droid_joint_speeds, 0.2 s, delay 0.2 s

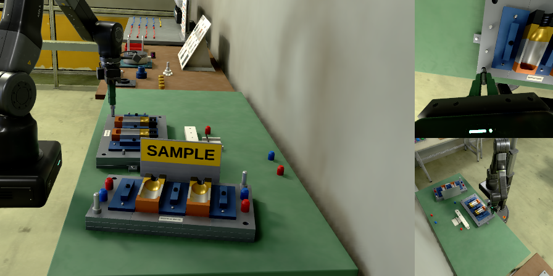R joints -62 30 105 -1 44 50, 305 322 950, 2 1 -100, 23 -97 -1, 11. Torso joints 487. Base. Camera 423 -1146 1412, 13 92 -37, 99 -12 6

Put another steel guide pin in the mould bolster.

[0.00, 0.05, -0.04, 0.01, 0.03, -0.05, 1.00, 0.000, 0.000, 0.000, 0.00]
